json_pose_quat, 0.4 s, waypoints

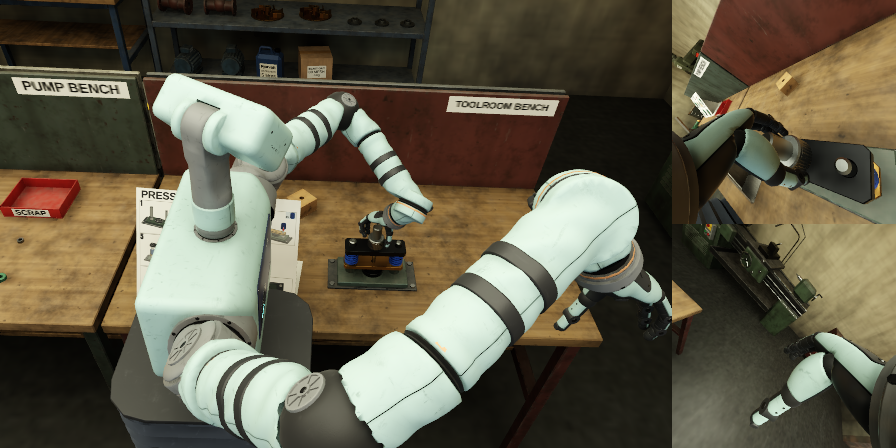R 508 -241 616, 0 0 -100, 100 0 0, 81, tips 13 -10 103, 18 89 104, 3 90 105. L 323 386 148, 0 0 -100, 75 -66 0, 54, tips 12 -6 105, 18 -73 105, 4 -73 105. Base. Camera 176 -603 1083, 3 74 -67, 100 0 4
{"right": {"position": [0.508, -0.241, 0.616], "rotation": [0.000, -0.707, -0.707, -0.001], "gripper": 0.081, "thumb": [0.013, -0.010, 0.103], "index": [0.018, 0.089, 0.104], "middle": [0.003, 0.090, 0.105]}, "left": {"position": [0.323, 0.386, 0.148], "rotation": [0.000, -0.911, -0.413, -0.002], "gripper": 0.054, "thumb": [0.012, -0.006, 0.105], "index": [0.018, -0.073, 0.105], "middle": [0.004, -0.073, 0.105]}, "base": [0.000, 0.000, 0.000]}

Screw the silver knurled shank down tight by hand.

{"right": {"position": [0.507, -0.242, 0.616], "rotation": [0.001, -0.707, -0.707, 0.000]}, "left": {"position": [0.322, 0.385, 0.147], "rotation": [0.001, -0.764, -0.645, -0.001], "gripper": 0.055}}
